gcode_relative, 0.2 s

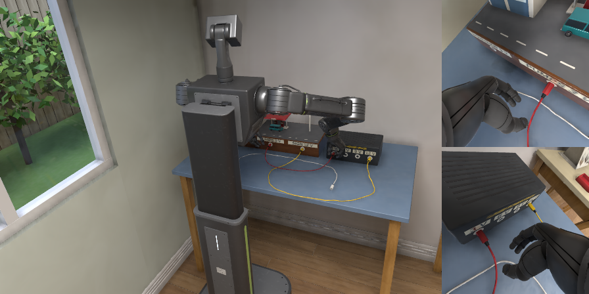R 502 -329 882, 3 35 -94, 31 -89 -32, 28, tips 13 19 105, 20 59 106, 5 59 105, -8 34 55, -18 33 50. L 501 73 882, -1 -54 -84, -30 -80 52, 29, tips 12 -18 105, 20 -59 106, 5 -60 106, -8 -34 55, -18 -33 50. Base. Camera -1128 -675 1806, 76 47 -46, 48 -87 -11

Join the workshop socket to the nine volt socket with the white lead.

T1 G91 G1 X-19.3 Y-5.0 Z0.0 A3.3 B1.9 C17.6 S28.1
T2 G91 G1 X-18.4 Y11.5 Z-0.4 A-1.8 B1.5 C-17.8 S28.7
